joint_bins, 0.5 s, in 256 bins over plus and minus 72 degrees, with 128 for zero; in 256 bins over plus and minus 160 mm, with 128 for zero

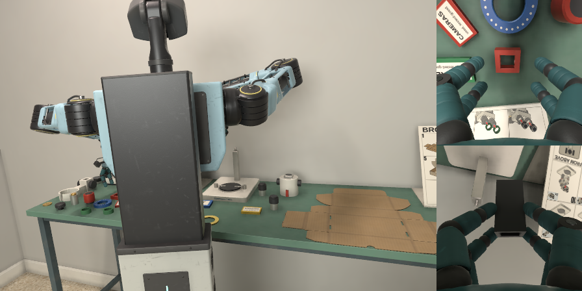R joints 113 38 -110 114 70 -72 -4, 533 -120 1030, 55 -5 -83, 9 100 0, 29, tips 19 -22 130, 19 24 131, -19 23 130, -19 -22 130. L joints 89 55 -110 81 93 -69 -92, 519 351 849, 0 0 -100, 45 89 0, 60, tips 19 38 131, 19 -38 131, -19 -38 131, -19 38 131. Torso joints 703. Base. Camera -794 -157 1262, 98 2 -20, 1 -100 -7

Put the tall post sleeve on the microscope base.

128 133 124 113 123 128 131 32 128 128 128 128 128 128 128 128 128 128 128 128 128 128 128 128 128 128 128 137 128 128 128 128 128 128 128 128 128 128 128 128 129 128 128 128
